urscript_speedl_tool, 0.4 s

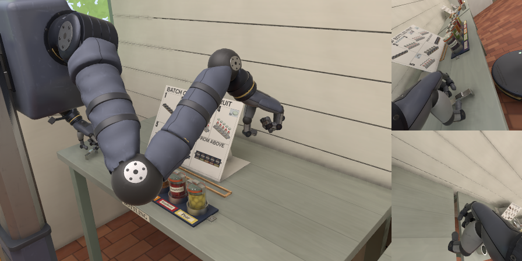R 147 379 821, 0 100 0, 95 0 32, 18, tips 17 24 106, 17 70 108, 6 44 74, -10 40 66, -21 39 59. L -491 672 1395, 7 100 -3, -92 8 40, 16, tips 17 -25 107, 17 -69 107, 6 -44 75, -10 -40 66, -21 -39 60. Base. Camera 700, -2 40 92, 100 6 0

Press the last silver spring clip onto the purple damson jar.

speedl(in_tool([0.000, 0.000, 0.000, 0.00, 0.00, 0.00]), a=5) # right
rq_move(207) # right
set_thumb([0.000, 0.000, 0.000]) # right
set_index([0.000, 0.000, 0.000]) # right
set_middle([0.000, 0.000, 0.000]) # right
set_ring([0.000, 0.000, 0.000]) # right
set_little([0.000, 0.000, 0.000]) # right
speedl(in_tool([0.000, 0.000, 0.017, 0.00, 0.00, 0.00]), a=5) # left
rq_move(215) # left
set_thumb([0.000, -0.005, 0.000]) # left
set_index([0.000, 0.007, -0.001]) # left
set_middle([0.000, 0.000, 0.000]) # left
set_ring([0.000, 0.000, 0.000]) # left
set_little([0.000, 0.000, 0.000]) # left
set_base([0.000, 0.000, 0.000])
